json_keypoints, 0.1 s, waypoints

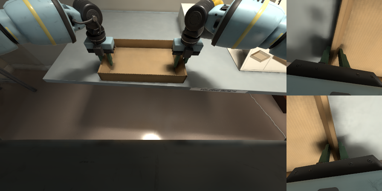R 597 -179 26, 0 0 -100, -4 -100 0, 27. L 612 183 24, 0 0 -100, -4 -100 0, 27. Base. Head 0 60. Camera 210 0 389, 50 0 -87, 0 -100 0
{"right": {"points": [596.8, -179.4, 145.6, 597.8, -156.0, 25.6, 595.9, -202.7, 25.6]}, "left": {"points": [611.8, 183.3, 143.9, 611.4, 159.9, 23.9, 613.3, 206.6, 23.9]}, "base": [0.0, 0.0, 0.000], "head": [0.002, 1.052]}

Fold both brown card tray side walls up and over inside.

{"right": {"points": [597.1, -177.0, 140.0, 597.7, -154.7, 19.9, 595.9, -200.1, 20.1]}, "left": {"points": [612.1, 184.6, 140.0, 611.3, 160.5, 20.3, 613.3, 205.5, 19.7]}, "base": [0.1, 0.0, 0.000]}
